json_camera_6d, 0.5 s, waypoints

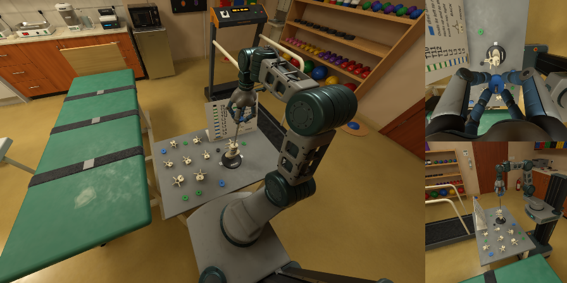R 131 -115 683, 0 62 78, -42 71 -56, 35, tips 0 -26 157, 28 0 157, 0 28 157, -26 0 157. Base. Head -22 52. Camera 857, 0 -62 -78
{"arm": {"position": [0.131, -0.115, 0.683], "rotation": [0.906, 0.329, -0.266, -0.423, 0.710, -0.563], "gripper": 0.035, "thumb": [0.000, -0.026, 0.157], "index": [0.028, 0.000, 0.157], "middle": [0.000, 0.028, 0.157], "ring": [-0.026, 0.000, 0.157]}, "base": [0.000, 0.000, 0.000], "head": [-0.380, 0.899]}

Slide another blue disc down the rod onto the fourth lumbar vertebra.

{"arm": {"position": [0.131, -0.094, 0.710], "rotation": [0.906, 0.329, -0.265, -0.423, 0.710, -0.563], "gripper": 0.020, "thumb": [0.000, -0.016, 0.153], "index": [0.014, 0.000, 0.151], "middle": [0.000, 0.013, 0.151], "ring": [-0.012, 0.000, 0.151]}, "base": [0.000, 0.000, 0.000], "head": [-0.379, 0.899]}
